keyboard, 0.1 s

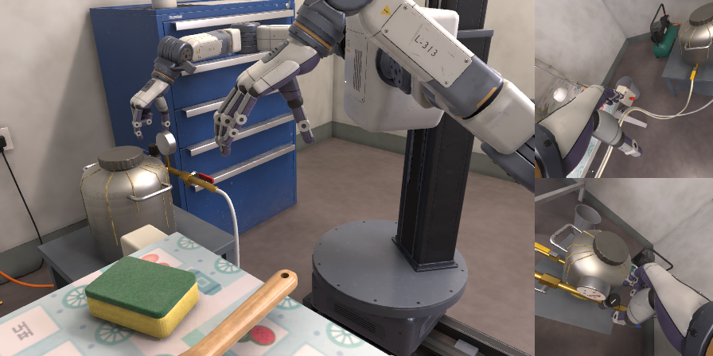R -321 358 1104, 0 100 0, -78 0 -63, 36, tips 15 12 125, 15 82 125, 6 44 74, -10 40 66, -22 39 59. L -8 202 575, 0 100 0, 99 0 13, 96, tips 15 12 123, 21 -106 124, 4 -106 125, -13 -107 122, -28 -104 102. Base. Camera 621, -2 42 91, 100 4 0

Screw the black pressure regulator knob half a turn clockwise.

R> d2 r12 w2 e1 z6 thumb 0 -3 0 index 0 3 0
